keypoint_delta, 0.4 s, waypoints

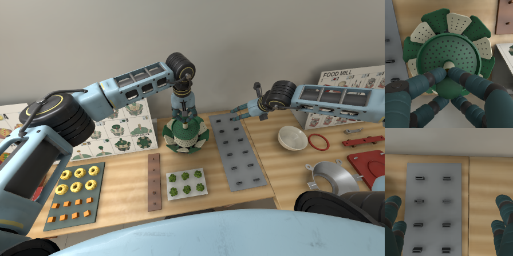R 247 523 414, -8 91 42, 98 0 19, 112, tips 18 -66 131, 19 65 131, -19 65 132, -19 -65 131. L -32 485 367, 1 100 -1, -99 1 -11, 1, tips 19 7 129, 19 -11 130, -19 -7 129, -19 10 130. Base. Head -9 57. Camera 697, 0 84 54, 100 0 0

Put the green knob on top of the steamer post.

R500500500500500500500500500t500500500i500501500m500500500r500500500 L501503500505500500496500499t499495498i500511495m500510495r500487494 B500500500 E500500
